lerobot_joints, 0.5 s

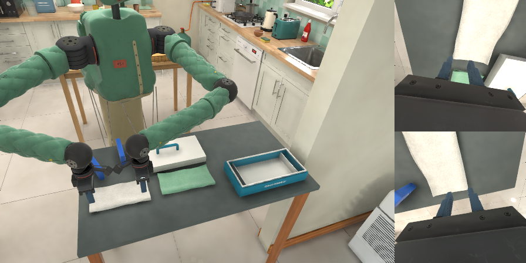R joints 76 64 -84 112 81 -86 -28, 706 -373 84, -1 0 -100, 97 -25 -1, 36. L joints 81 10 -91 88 81 -87 -26, 754 -186 83, -1 0 -100, -97 25 1, 36. Torso joints 721. Base. Camera 1418 -381 876, -66 44 -61, 52 85 4
{"right_j1.pos": 75.7, "right_j2.pos": 63.9, "right_j3.pos": -84.5, "right_j4.pos": 111.8, "right_j5.pos": 81.0, "right_j6.pos": -85.5, "right_j7.pos": -27.6, "right_grip.pos": 33, "left_j1.pos": 81.4, "left_j2.pos": 9.8, "left_j3.pos": -90.8, "left_j4.pos": 87.6, "left_j5.pos": 81.5, "left_j6.pos": -87.4, "left_j7.pos": -26.4, "left_grip.pos": 32, "t1.pos": 720.6, "forward.pos": 0.0, "left.pos": 0.0, "turn_left.pos": 0.0}

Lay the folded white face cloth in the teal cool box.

{"right_j1.pos": 75.0, "right_j2.pos": 63.5, "right_j3.pos": -84.7, "right_j4.pos": 110.8, "right_j5.pos": 80.1, "right_j6.pos": -84.8, "right_j7.pos": -28.0, "right_grip.pos": 33, "left_j1.pos": 80.9, "left_j2.pos": 9.5, "left_j3.pos": -91.1, "left_j4.pos": 86.5, "left_j5.pos": 80.7, "left_j6.pos": -86.7, "left_j7.pos": -27.1, "left_grip.pos": 33, "t1.pos": 720.7, "forward.pos": 0.0, "left.pos": 0.0, "turn_left.pos": 0.0}
